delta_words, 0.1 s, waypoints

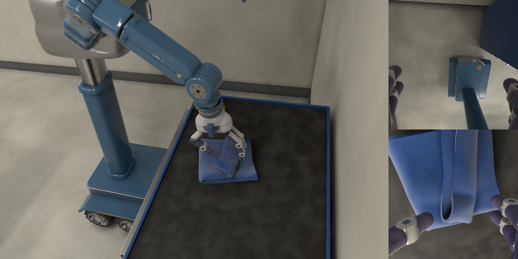R 16 695 665, 13 99 -3, 97 -14 -21, 71, tips 0 -31 130, 12 56 148, -12 57 148. L 163 519 1351, 0 100 0, -27 0 -96, 126, tips 0 75 145, 12 -74 147, -12 -74 147. Camera 766, -6 67 74, 100 8 0

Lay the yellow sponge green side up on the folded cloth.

R right 1 down 1 away 1 tipaway 0 open 5t500500500i500506500m500506500 L right 2 down 1
